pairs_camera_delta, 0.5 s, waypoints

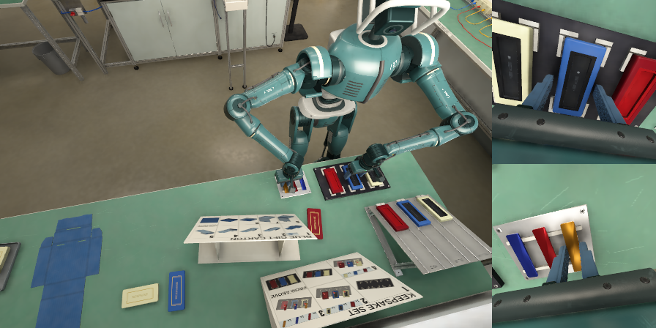R 184 92 1040, -2 47 88, -98 18 -11, 19. L 516 54 1060, -1 47 88, -98 17 -10, 66. Base. Camera 990, 1 -47 -88

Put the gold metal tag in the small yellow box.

R: position x=+81 y=-27 z=-24 rotation rx=+0.1 ry=+0.2 rz=-0.6 grip=-10 | L: position x=+64 y=-41 z=-47 rotation rx=-0.8 ry=+0.1 rz=-0.1 grip=+17 | base forward=+0 left=+0 turn_left=+0.0
